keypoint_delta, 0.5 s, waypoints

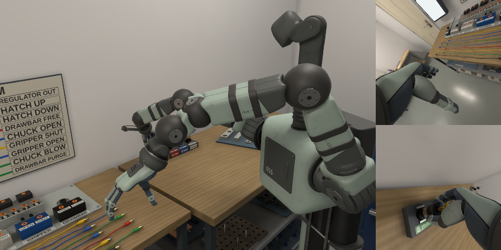R -208 631 1413, 1 100 -1, 26 0 97, 28, tips 13 18 105, 19 59 105, 6 59 105, -9 36 47. L -137 424 613, 0 100 0, 94 0 33, 81, tips 13 10 103, 18 -89 104, 3 -89 105, -11 -90 102. Base. Camera 1579, -1 35 94, 100 3 0

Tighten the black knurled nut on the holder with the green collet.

R499500500483500502519500495t501500500i500501500m500501500r500499500 L501500500 B500500500
